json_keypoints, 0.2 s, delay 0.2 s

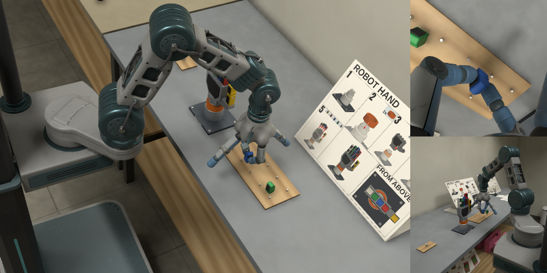R 493 -246 917, 0 0 -100, 4 100 0, 13, tips 0 -16 155, 118 0 143, 0 17 155, -119 0 143. Base. Camera -135 -1031 2044, 35 58 -73, 90 -43 9
{"arm": {"points": [492.8, -245.5, 1037.2, 492.3, -262.5, 917.2, 493.8, -229.1, 917.1], "thumb": [0.0, -15.6, 154.6], "index": [118.5, 0.0, 143.0], "middle": [0.0, 16.8, 155.3], "ring": [-118.6, 0.0, 142.8]}, "base": [0.0, 0.0, 0.000]}

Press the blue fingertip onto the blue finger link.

{"arm": {"points": [493.5, -204.3, 1143.5, 489.0, -212.4, 1023.5, 498.2, -194.6, 1023.6], "thumb": [0.0, 9.0, 137.8], "index": [107.1, 0.0, 151.0], "middle": [0.0, -22.2, 124.4], "ring": [-107.5, 0.0, 151.1]}}
